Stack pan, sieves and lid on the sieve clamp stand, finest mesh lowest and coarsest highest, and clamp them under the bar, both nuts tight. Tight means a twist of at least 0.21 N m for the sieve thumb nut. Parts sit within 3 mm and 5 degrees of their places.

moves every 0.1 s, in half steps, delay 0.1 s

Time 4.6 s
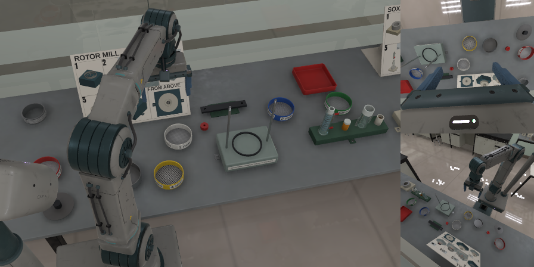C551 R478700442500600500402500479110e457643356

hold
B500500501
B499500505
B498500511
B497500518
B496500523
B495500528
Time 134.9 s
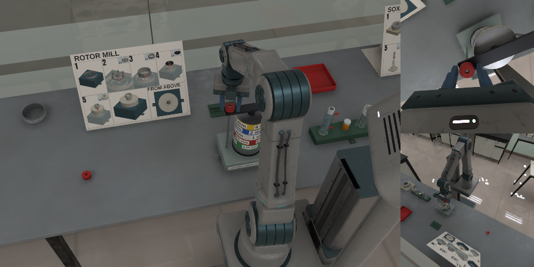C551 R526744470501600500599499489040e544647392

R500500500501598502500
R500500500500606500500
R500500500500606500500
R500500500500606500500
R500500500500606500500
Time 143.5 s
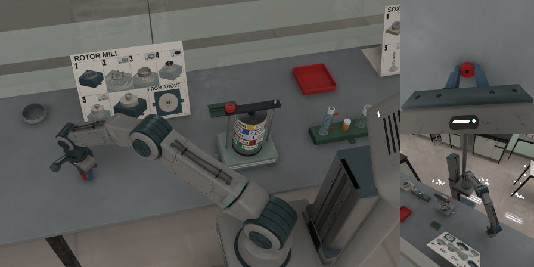C551 R399809445500600500419500559030e470708413

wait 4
R504476499500498500500
R511452501500494500500
R537430503500480500500
R567422506500464500500
R593420510500452500500e579396517
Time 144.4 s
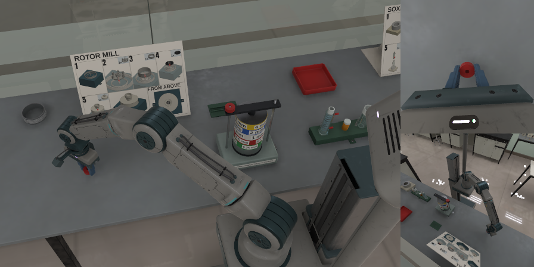C551 R404798446500600500414500550030e473700413

R606428510499444498500
R611434511499440498500
R612436508499440498500
R614436508499440498500
R614438510499440498500
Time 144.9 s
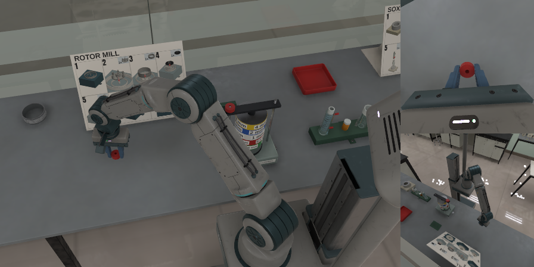C551 R435777449499600501400499494030e502670415

R614438510499440498500e600442491
R614438510499440496500
R615438512499440496500
R612438510497438499500
R614440510497436499500
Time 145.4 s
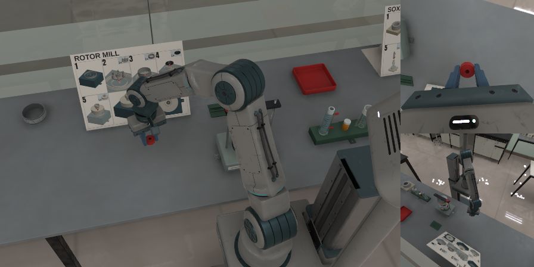C551 R463762452500600501416500446030e523658411

R615440512499436498500
R614440514499436498500
R614442514499434498500
R616444515499432498500
R617448517497432499500
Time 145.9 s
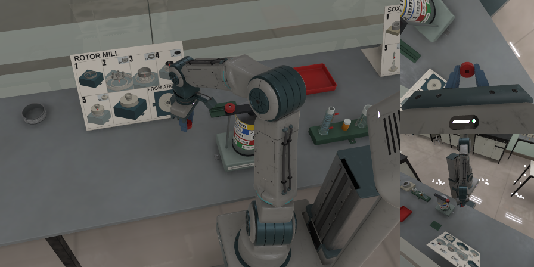C551 R497745456500600501468500405030e543646391

R613454519497432499500
R608462522499436498500
R595472520500444500500
R584482519500450500500
R581488523499452498500
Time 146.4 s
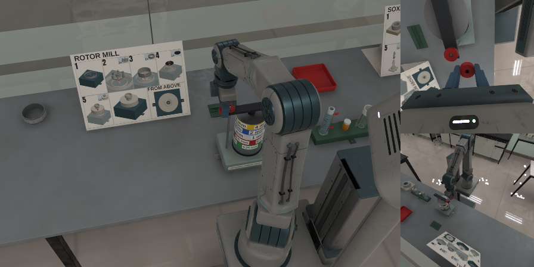C551 R522736461499600500518500402030e546645383

R583492524499452498500
R593498529500448500500e526502515
R604502536500444500500
R606508537500444500500
R595510535500448500500
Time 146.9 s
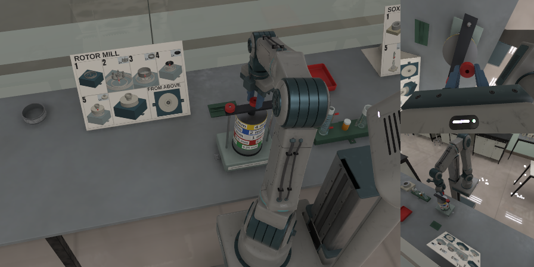C551 R547735469500600500562500422030e552645386

R571508526502462499500
R547506516502476499500
R521504508499486498500
hold
R498500501500500500500
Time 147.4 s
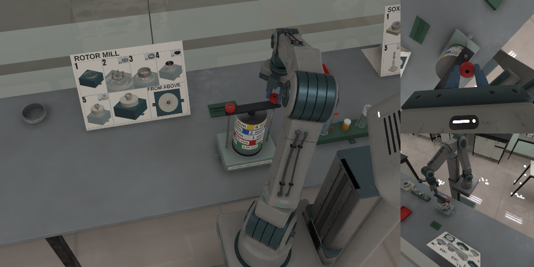C551 R561737475500600499581500441030e558647392

hold
R500500500
R503500503
R504502507
R504502507
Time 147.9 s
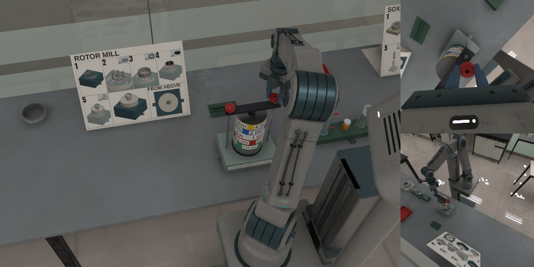C551 R561737475500600500581500441030e558647392

R504502507
R507502508
R507502508
R504502507
R504504507
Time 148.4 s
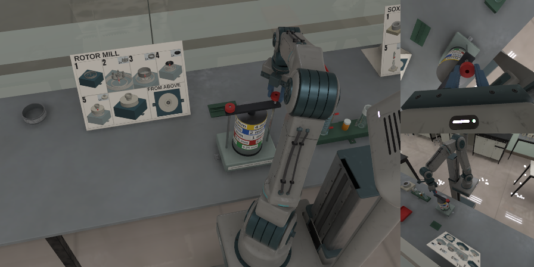C551 R563738477500600500581500441030e559648395

R504506505
R503508503
R501510502
R498510501
R500510500
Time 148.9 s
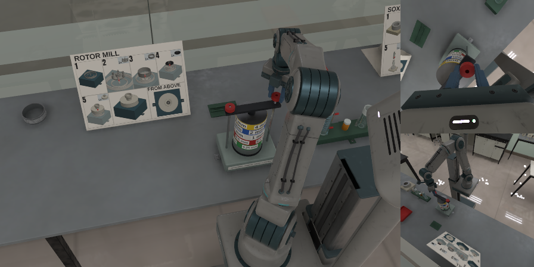C551 R563740478500600500580500441030e560649396

R499508498
R500508500
R500510500
R500510500
R500510500
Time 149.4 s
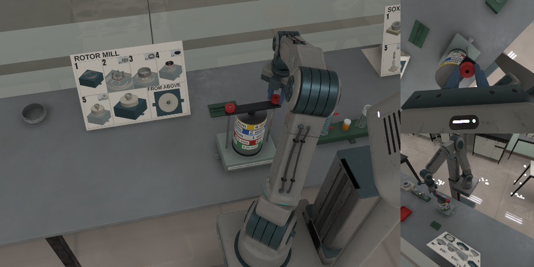C551 R564743478500600500580500441030e560649397

R500510500
R499510498
hold
R500500500
hold
hold
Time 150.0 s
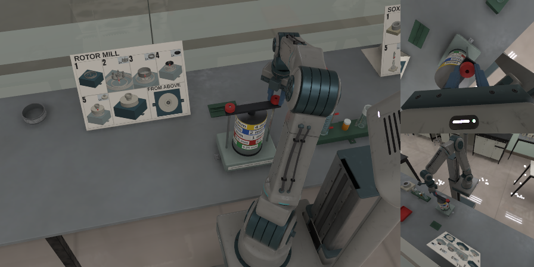C551 R564743478500600500580500441030e560649397

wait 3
R499500498500544500504
R500500500500588500500
R500500500499606498500
R500500500500608500500
R500500500500608500500
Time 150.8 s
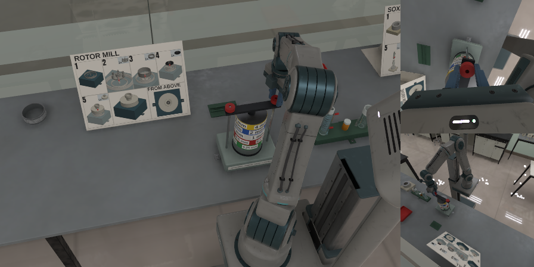C551 R564743478500600500531500405030e558649398

R500500500499606498500
R500500500500606500500
R500500500500608500500e496498499
R500500500499608498500
R500500500500606500500
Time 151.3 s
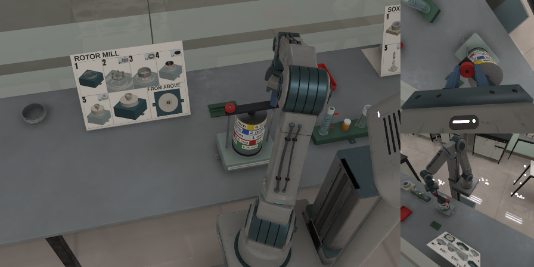C551 R564743478500600500436500423030e555649398

R500500500500606500500
R500500500500608500500
R500500500500608500500
R500500500500606500500
R500500500500606500500e497500499
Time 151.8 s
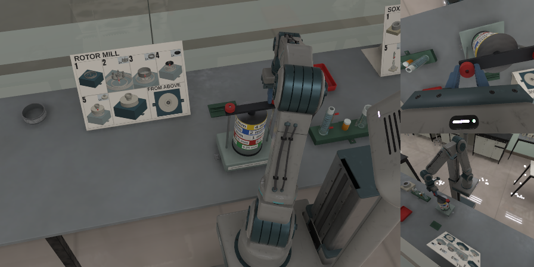C551 R564743479500600500400500502030e553649398

R500500500500608500500
R500500500500608500500
R499500498500608500500
R499500498500608500500
R499500498500606500500
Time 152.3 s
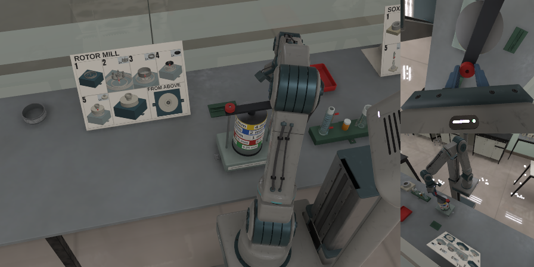C551 R564743478500600500448500586030e551649399

R499500498500606500500
R499500498500608500500
R499500498500608500500e496500501
R499500498500606500500
R499500498500606500500
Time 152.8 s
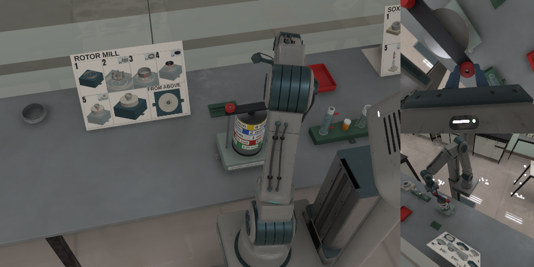C551 R564743478500600500545500589030e548649399

R499500498500608500500
R499500498500608500500
R499500498500600500500
R499500498500562500500
R499500498500522500500
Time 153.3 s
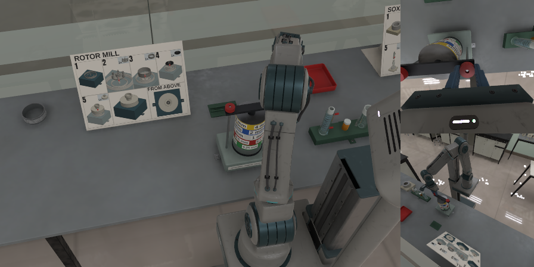C551 R564743478500600500599500512030e545649399

hold
hold
R500500500500456500514e510500499
R500500500500412500510
R500500500500394500500
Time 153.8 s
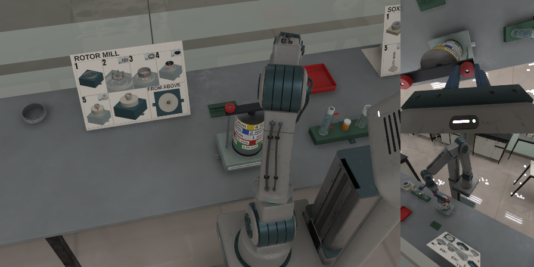C551 R564744478500600500597500524044e546649399

R498500501500392500500
R500500500500394500500
R502498499500394500500
R500498500500394500500e516500497
R500500500500394500500
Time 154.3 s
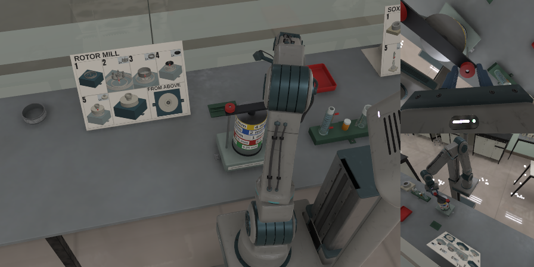C551 R564743478500600500542500591040e548649399

R502500499500394500500
R500500500500394500500
R498500501500394500500
R500500500500394500500
R500500500500394500500
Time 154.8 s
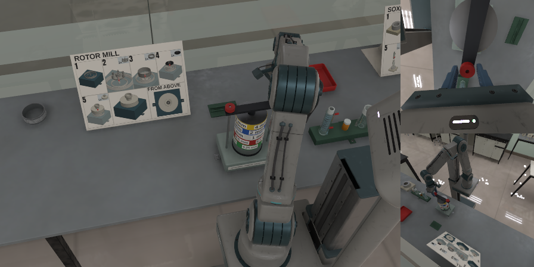C551 R564743478500600500447500585040e551649399

R500500500500394500500e515500500
R500500500500394500500
R503500501500394500500
R500500500500394500500
R500500500500394500500
